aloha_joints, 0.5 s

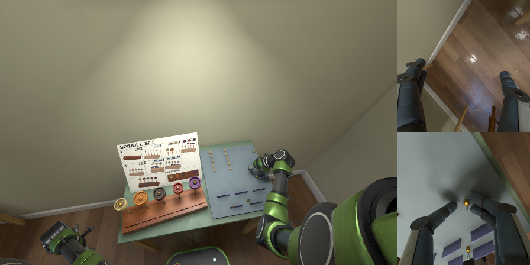R joints 35 9 83 40 -92 92, 483 -415 843, 0 0 -100, -58 -82 0, 22, tips 0 -20 145, 12 19 147, -12 19 146. L joints 54 3 75 -6 -92 -14, 322 558 741, 30 29 -91, -71 -57 -42, 126, tips 0 75 145, 12 -74 147, -12 -74 147. Torso joints 713. Base. Head -9 49. Camera 110 -12 1716, 65 -10 -75, -15 -99 0
[0.949, 0.053, 1.306, -0.098, -1.610, -0.241, 1.00, 0.000, 0.075, 0.145, 0.012, -0.074, 0.147, -0.012, -0.074, 0.147, 0.610, 0.160, 1.452, 0.697, -1.598, 1.604, 0.17, 0.000, -0.020, 0.145, 0.012, 0.019, 0.147, -0.012, 0.019, 0.146, 0.713, 0.000, 0.000, 0.000, -0.152, 0.850]

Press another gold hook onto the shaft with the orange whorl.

[0.949, 0.053, 1.306, -0.098, -1.610, -0.241, 1.00, 0.000, 0.075, 0.145, 0.012, -0.074, 0.147, -0.012, -0.074, 0.147, 0.609, 0.160, 1.434, 0.697, -1.584, 1.592, 0.17, 0.000, -0.020, 0.145, 0.012, 0.019, 0.146, -0.012, 0.018, 0.147, 0.713, 0.000, 0.000, 0.000, -0.152, 0.850]
